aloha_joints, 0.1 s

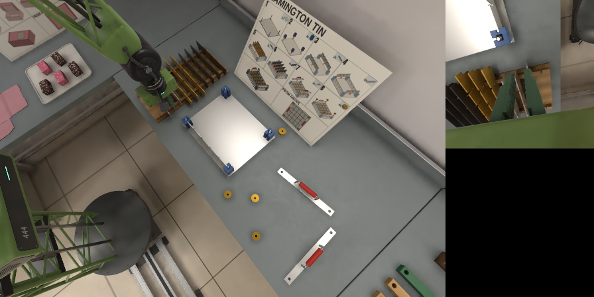R joints -6 42 123 0 14 -90, 715 68 941, 0 0 -100, -100 -10 0, 17. Torso joints 755. Base. Camera 707 -361 1556, 12 30 -95, 83 -56 -7
[-0.104, 0.735, 2.152, 0.002, 0.249, -1.566, 0.16, 0.755, 0.000, 0.000, 0.000]

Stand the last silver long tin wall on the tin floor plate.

[-0.175, 0.734, 2.161, 0.024, 0.243, -1.513, 0.16, 0.755, 0.000, 0.000, 0.000]
